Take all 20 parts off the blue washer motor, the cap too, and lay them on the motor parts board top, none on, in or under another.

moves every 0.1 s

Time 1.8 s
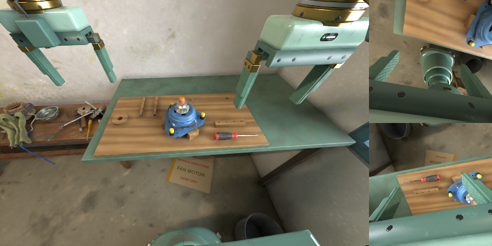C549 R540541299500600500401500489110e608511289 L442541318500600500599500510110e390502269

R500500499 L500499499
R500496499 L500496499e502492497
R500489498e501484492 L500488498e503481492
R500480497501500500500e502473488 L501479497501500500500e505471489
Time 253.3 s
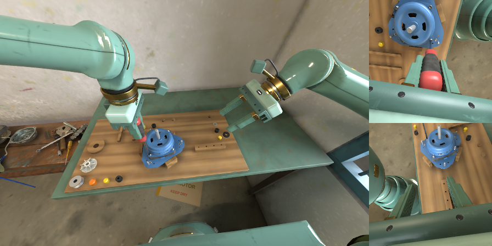C549 R530572314430571492489500599058e625551276 L466576306499600500511500401029e400506281

L501501500501444499500
L500500500501444499500
L500500500501444499500
L500500500501444499500
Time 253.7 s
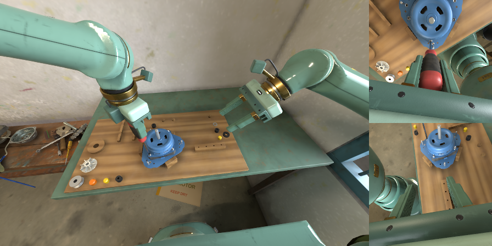C549 R530572314430571492489500599058e625551276 L466576306500600500581500442029e404497278

L501500500500444500500
L501501500500443500500
L501501500500444500500
L500500500501444499500
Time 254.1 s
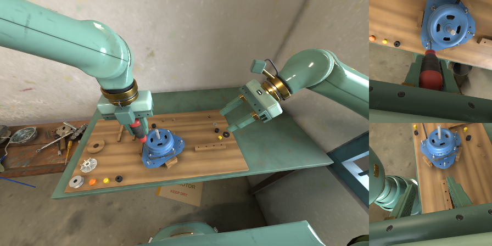C549 R530572314430571492489500599058e625551276 L466577306499600499598501521029e411487274

L500500500501444499500
L501501500500444500500
L501501500500444500500
L501500500501448500500
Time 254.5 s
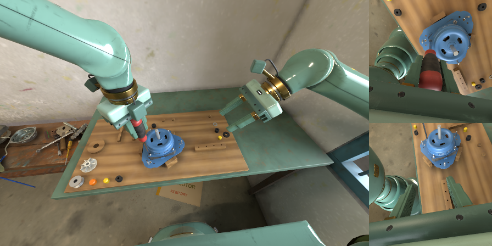C549 R530572314430571492489500599058e625551276 L466577306500600499550501587029e420479269

L500500499501466500500
hold
L500500500
hold
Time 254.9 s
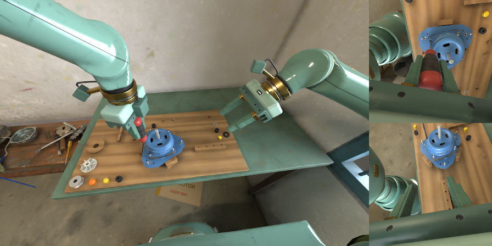C549 R530572314430571492489500599058e625551276 L466577306500600499522501598029e424476267

L500499500
L500497500500507500500e491504502
L500495500501517500500e479511507
L500497499500535500500e460529518
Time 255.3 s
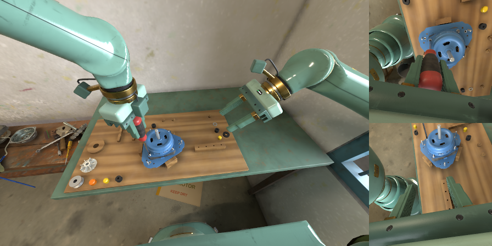C549 R530572314430571492489500599058e625551276 L466576306500600499529501596029e420478268

L500499498500551500500e449549527
L499500500500558500500e457550524
L499499501500559500500
L500499499500559500500
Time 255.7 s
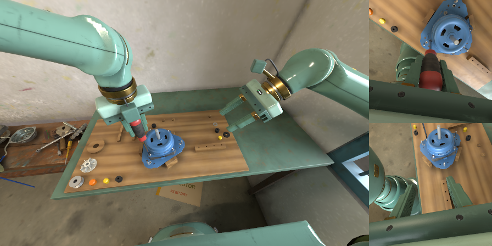C549 R530572314430571492489500599058e626551276 L467575306500600500587500550029e404497277

L500500499500559500500
L499500499500560501500
L499500500500560501500
L500500499500561500500
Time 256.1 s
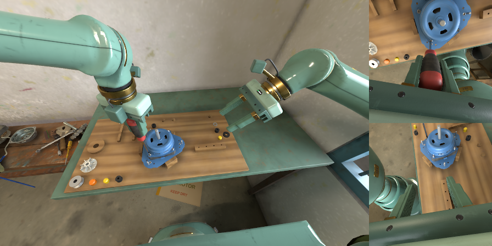C549 R530572314430571492489500599058e625551276 L466575306500600500593500464029e399507281

L500500499500560500500
L500500499500560501500
L500500500500561501500
L500500500500561500500
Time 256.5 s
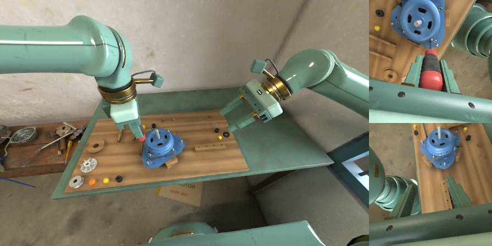C549 R530572314430571492489500599058e625551276 L466575306500600500531500405029e397517284

L500500499500560500500
L500500499500560501500
L500500500500560501500
L500500500500560500500
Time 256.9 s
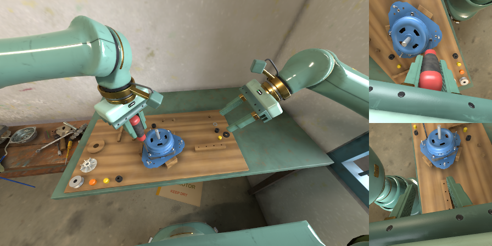C549 R530572314430571492489500599058e625551276 L466575306500600500435500424029e396526286

L500500500500560500500
L500500500500560501500
L501499500500560501500
L501499499500560500500
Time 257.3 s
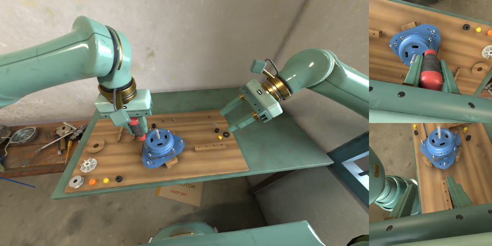C549 R530572314430571492489500599058e625551276 L466575306500600500400500492029e397535288

L501500499500560500500
L501500499500560500500e504511502
L501500500500560501500e502504501
L501499499500560501500e501500501
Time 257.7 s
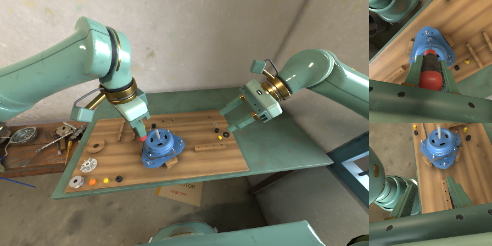C549 R530573314430571492489500599058e625551276 L467575306500600500431500573029e399541289

L500499499499560500500e501502501
L500499499499560500500e500503500
L500500499500556500500
L500500499500536500500
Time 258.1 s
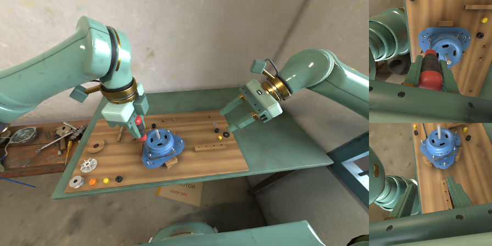C549 R530573314430571492489500599058e625551276 L467575306500600500513500599029e399543289

L500500499
hold
L500499499500500500500
hold
hold
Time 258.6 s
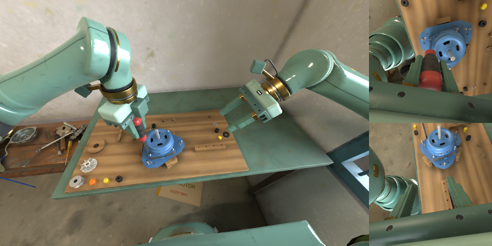C549 R530573314430571492489500599058e625551276 L467575306500600499534500594029e400544290

L501501500
L501502500
L501505499
L500506499501499500500
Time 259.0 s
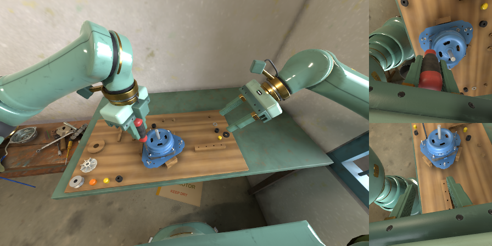C549 R530573314430571492489500599058e625551276 L467576306500600500533500594029e400545290

L500503500501493500500
L500502500500484500500
L500502500500468500500
L500501500500454499500
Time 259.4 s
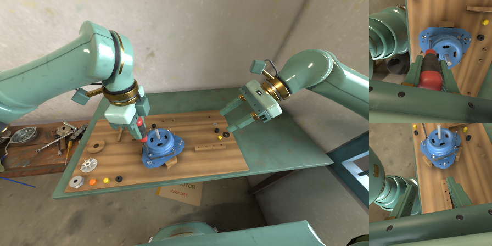C549 R530573314430571492489500599058e625551276 L467576306500600500500500600029e399542290

L499501500500447499500
L499501500500445500500
L500501499500444500500
L500501499500444500500
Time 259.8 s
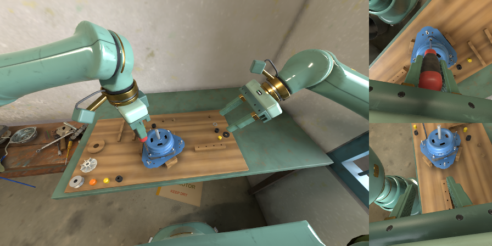C549 R530573314430571492489500599058e625551276 L467576306500600501428500569029e397533288

L499501499500445500500
L499501499499444500500
L500501499499445500500
L500501499499445500500
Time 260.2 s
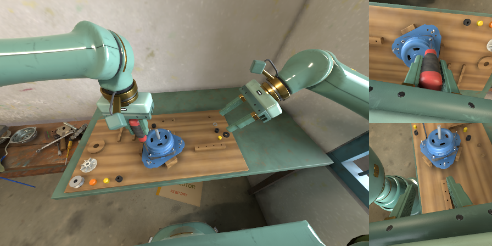C549 R530573314430571492489500599058e625551276 L467576306500600501400500494029e397523286

L500501499499445499500
L501501499499445499500
L501500499500445499500
L501500499500445499500
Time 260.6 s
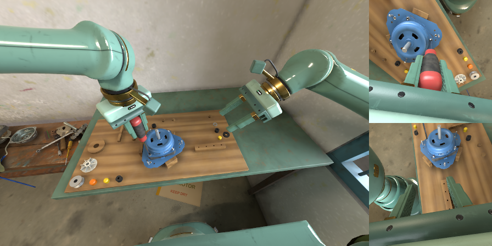C549 R530573314430571492489500599058e625551276 L466576306499600501436500423029e398514284

L501501499500446499500
L501501499500445499500
L501501500500445499500
L501500500500445499500
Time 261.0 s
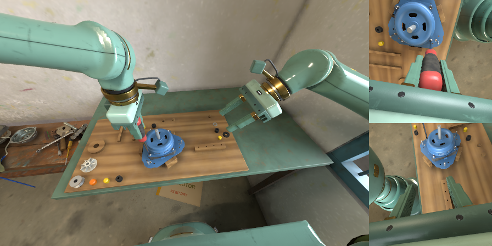C549 R530573314430571492489500599058e625551276 L467577306499600500513500401029e400505281

L500500500500445499500
L500501500501445499500
L501501500501445499500
L501501500501446499500
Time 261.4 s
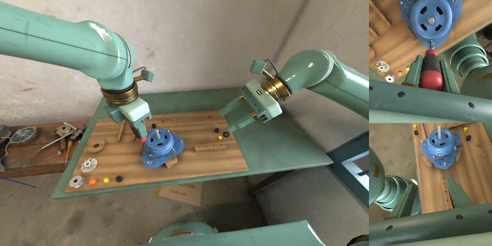C549 R530573314430571492489500599058e625551276 L467577306499600500581501442029e404496278

L500500500500445499500
L500500500500446499500
L501501499500445500500
L501501499500445500500
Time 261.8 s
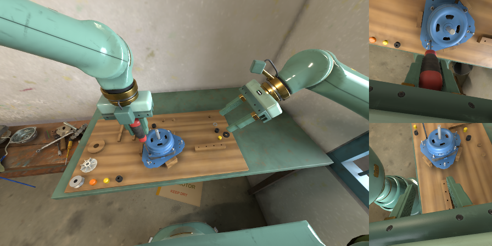C549 R530573314430571492489500599058e625551276 L467577306499600500598501519029e411488274

L501500499500445500500
L500500499500446499500
L500501499500445499500
L501501499500445500500
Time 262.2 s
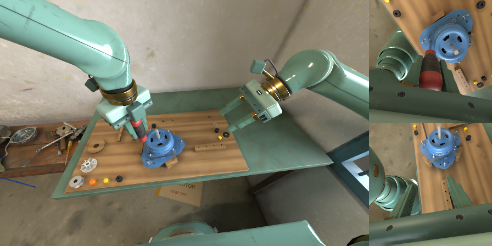C549 R530573314430571492489500599058e625551276 L466577306500600500561500579029e420479269

L501501500500446500500
L500501500500449500500
L500501500500468500500
hold
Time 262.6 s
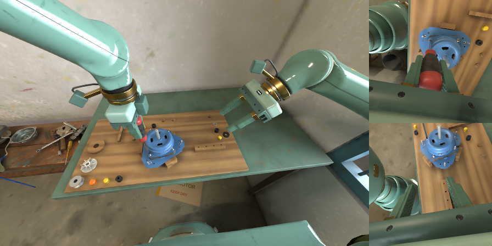C549 R530573314430571492489500599058e625551276 L466577306500600499497501600029e429474265

L500501499500499500500
hold
L500499499
L499491497
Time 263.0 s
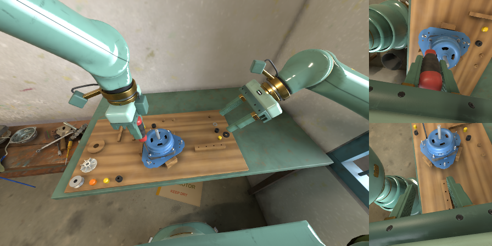C549 R530573314430571492489500599058e625551276 L466576306500600499496501600029e429474264

L498481494e486497490
L497477490501502500500e477497487
L496480486502505499500e472499486
L500488486505514495500e461507491
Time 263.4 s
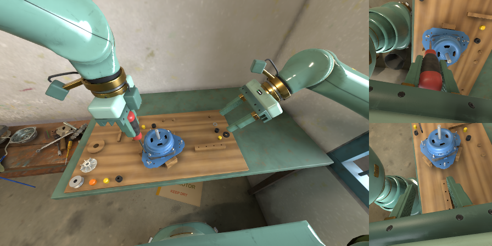C549 R530572314430570492489500599058e625551276 L465568302501600501500499600029e421472259

L504495487509523492500e449519498
L507500487512528490500e443529502
L509501486513529489500e444536504
L512502487513530488500e456535503
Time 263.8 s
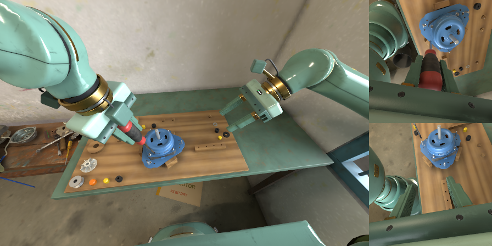C549 R530572314430571492489500599058e626551276 L469567296521597515540477589029e399483259

L517503490512530488500e468532505
L525507500512529489500
R499500500 L534511511512529490500
R492500499 L542515521512528490500
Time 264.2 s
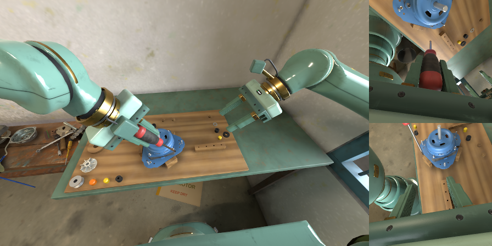C549 R530573314430571492489500599058e625551276 L481571297543589518568455558029e391496266

R482500498 L546517525512528489500
R469500496 L547517527512528489500
R461501495 L545517526512526489500
R460508495 L537514520509521491500
